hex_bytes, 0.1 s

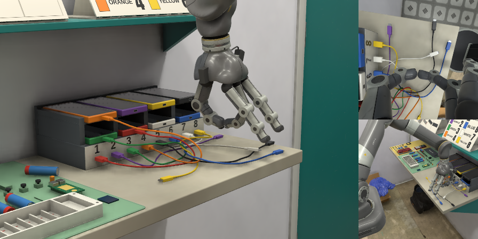R 101 291 1236, 13 98 13, 79 -2 -61, 0, tips 0 -15 158, 30 113 167, 0 9 157, -30 113 166. Camera 352, 0 22 98, 100 1 0

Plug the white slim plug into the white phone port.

83183582976E7ED9C0EFD8008008008008197E78008008008008277E0
